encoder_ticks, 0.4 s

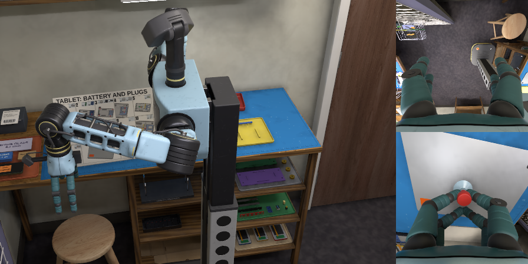R joints 35 120 -133 129 -13 -16 -19, -14 -428 893, 0 0 -100, -19 98 0, 5, tips 19 -8 129, 19 13 130, -19 7 127, -19 -3 127. L joints -1 121 21 96 123 -103 106, 386 409 1341, 0 0 -100, 0 -100 0, 112, tips 19 66 131, 19 -66 131, -19 -66 131, -19 66 131. Torso joints 840. Base. Camera 207 1409 2227, -13 -80 -59, -99 16 1
2450,3412,533,3521,1904,1867,1833,5,19,-8,129,19,13,130,-19,7,127,-19,-3,127,2037,3420,2281,3141,3453,871,3254,112,19,66,131,19,-66,131,-19,-66,131,-19,66,131,840,0,0,2048

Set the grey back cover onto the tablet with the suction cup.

2477,3419,513,3533,1947,1852,1891,0,19,12,118,19,-23,106,-19,-19,109,-19,23,108,2037,3420,2281,3141,3453,871,3254,112,19,66,131,19,-66,131,-19,-66,131,-19,66,131,840,0,0,2048
